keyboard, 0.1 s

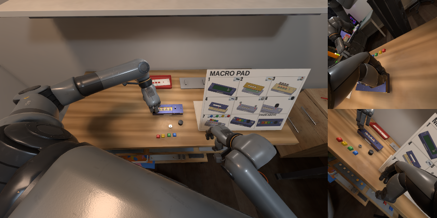R 213 543 188, 1 100 -5, -16 5 99, 31, tips 17 23 123, 26 71 125, 6 71 125, -13 40 67. L -61 554 374, 6 100 8, -49 -3 87, 0, tips 18 -43 122, 24 -52 124, 6 -56 123, -14 -43 56. Head 22 56. Camera 596, 0 83 56, 100 0 0

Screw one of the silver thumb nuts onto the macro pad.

R> x1 L> r1
